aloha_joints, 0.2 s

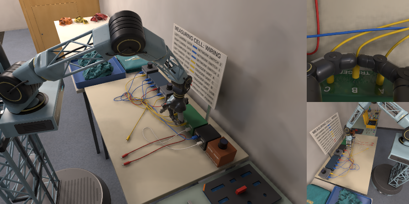R joints 20 60 33 92 -43 46 -68, 755 32 38, -8 -2 -100, -20 98 0, 0, tips 0 -13 158, 30 107 171, 0 7 161, -30 100 174. Torso joints 605. Base. Camera 413 -843 909, 19 76 -62, 97 -23 1
[0.344, 1.055, 0.578, 1.614, -0.756, 0.799, -1.181, 0.00, 0.000, -0.013, 0.158, 0.030, 0.107, 0.171, 0.000, 0.007, 0.161, -0.030, 0.100, 0.174, 0.605, 0.000, 0.000, 0.000]

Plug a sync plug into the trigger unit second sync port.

[0.345, 1.059, 0.585, 1.606, -0.762, 0.810, -1.211, 0.00, 0.000, -0.007, 0.155, 0.030, 0.109, 0.170, 0.000, -0.004, 0.153, -0.030, 0.100, 0.175, 0.605, 0.000, 0.000, 0.000]
